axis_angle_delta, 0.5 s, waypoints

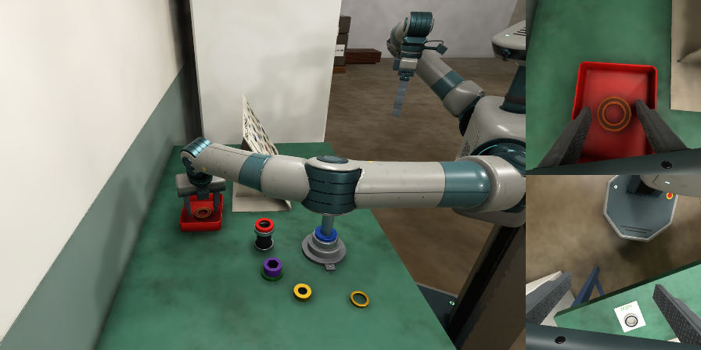R 339 -156 273, 0 0 -100, 0 100 0, 128. L 814 377 29, 26 -29 -92, -74 -67 0, 70. Base. Camera 321 998 616, 36 -78 -51, -90 -43 1

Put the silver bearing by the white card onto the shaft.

right position: 0.0 0.0 0.0; rotation: -0.42 -0.91 0.04 0.1
left position: -2.2 1.6 10.5; rotation: -0.01 0.00 -1.00 5.6
base: 0.0 0.0 0.0
